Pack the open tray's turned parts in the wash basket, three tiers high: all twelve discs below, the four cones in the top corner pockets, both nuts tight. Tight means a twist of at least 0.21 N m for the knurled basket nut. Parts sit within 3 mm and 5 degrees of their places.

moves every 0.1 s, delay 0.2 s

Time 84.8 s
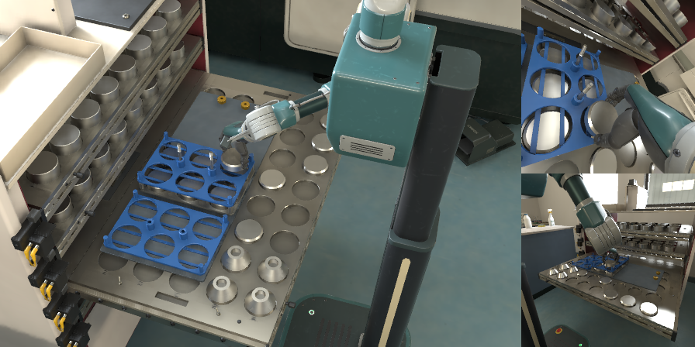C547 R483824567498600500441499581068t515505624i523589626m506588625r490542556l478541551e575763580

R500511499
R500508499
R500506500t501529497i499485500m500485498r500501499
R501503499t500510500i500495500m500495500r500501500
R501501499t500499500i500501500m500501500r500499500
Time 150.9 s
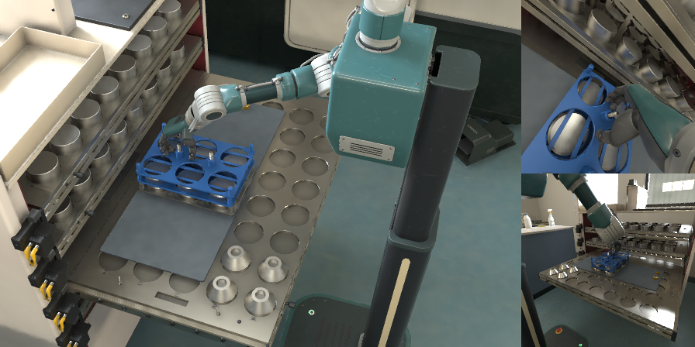C547 R446821567505600498407505537054t515514624i524588625m506578625r490540565l478539557e547763580

R501498499i500495500m500500501
R501490498i500495500m500499500
R502481496501499500500t500495500i500501500m500504500
R504478483501496500500t500489500i500508500m500510499
R508481467500493500500t500484500i500514500m500515500
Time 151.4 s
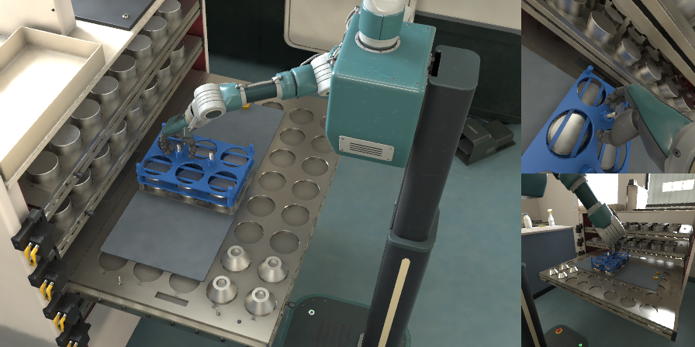C547 R446819566505600498407505537052t515514624i524582626m506580626r490540566l479539559e547763581

R512488453499490500500t500487500m500513500
R514494448500488501500
R516499447500487501500
R517501447499486501500e503505492
R518501448499486500500
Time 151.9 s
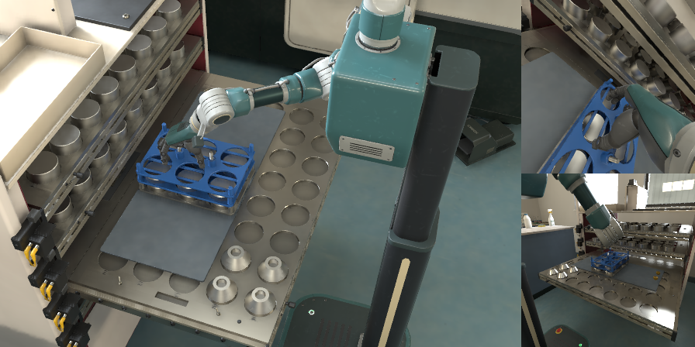C547 R451812547504600499402504522085t515497625i524597626m506597626r490540566l479539559e548764579

R520503448500485500500
R521504448500484501500
R522504449499484501500
R523505450499484501500
R524506450499484501500
